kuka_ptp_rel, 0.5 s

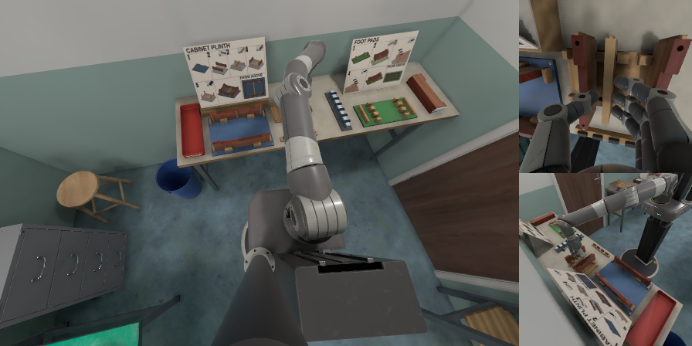R joints -7 84 -58 44 41 97 20, 786 -95 100, -3 19 -98, 14 -97 -19, 24, tips 0 -24 176, 30 23 178, 0 23 178, -30 22 178. Torso joints 880. Base. Camera -4 154 903, 37 -2 -93, -6 -100 0

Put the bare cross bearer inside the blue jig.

PTP_REL {A1 0.82, A2 2.74, A3 1.30, A4 -1.68, A5 1.86, A6 -3.33, A7 1.60}
GRIP(13.7)
SET_thumb({thumb_x 0.0, thumb_y 5.1, thumb_z 0.0})
SET_index({index_x 0.0, index_y -6.4, index_z 0.7})
SET_middle({middle_x 0.0, middle_y -4.1, middle_z 0.1})
SET_ring({ring_x 0.0, ring_y -5.1, ring_z 0.0})
